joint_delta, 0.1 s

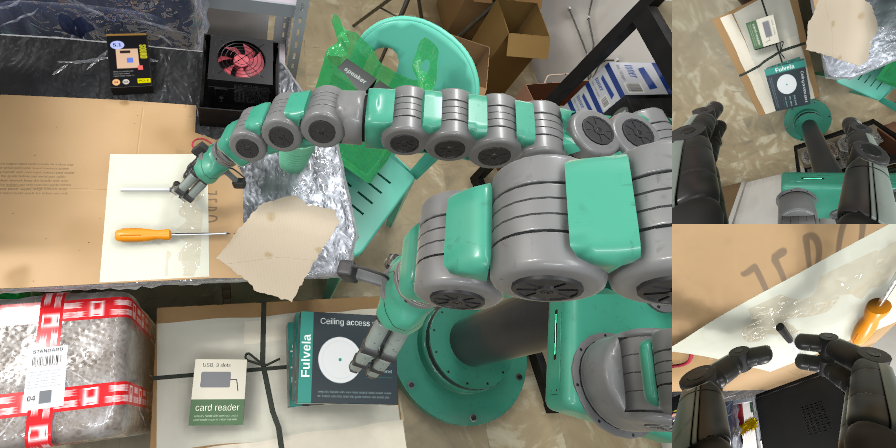R joints -27 30 10 4 16 13 -91, 973 25 29, 57 23 -79, -5 97 25, 21, tips 0 -20 129, 12 18 131, -12 18 131. L joints 4 6 2 20 -5 27 83, 566 278 374, 0 0 -100, -4 -100 0, 126, tips 0 75 145, 12 -74 147, -12 -74 147. Camera 703 453 948, -8 -44 -90, -95 -24 20

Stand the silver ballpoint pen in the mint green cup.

R492504502497491500520501t500500499i500500499m500500499
